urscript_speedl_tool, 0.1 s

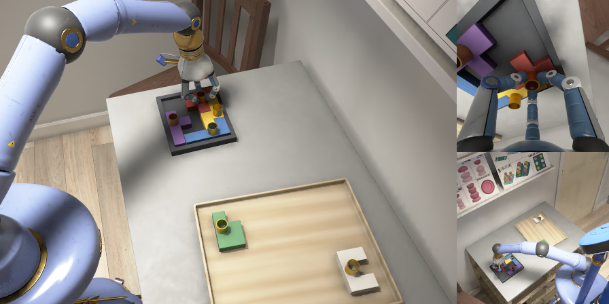R -65 818 828, 11 99 3, 69 -10 72, 19, tips 0 -19 145, 15 7 144, -15 7 144. Base. Camera 864, 1 79 61, 100 -1 0

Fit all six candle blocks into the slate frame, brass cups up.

speedl(in_tool([0.001, -0.001, 0.008, 0.00, 0.00, 0.00]), a=5)
rq_move(220)
set_thumb([0.000, -0.146, 0.063])
set_index([0.152, 0.096, 0.082])
set_middle([-0.155, 0.102, 0.093])
set_base([0.000, 0.000, 0.00])
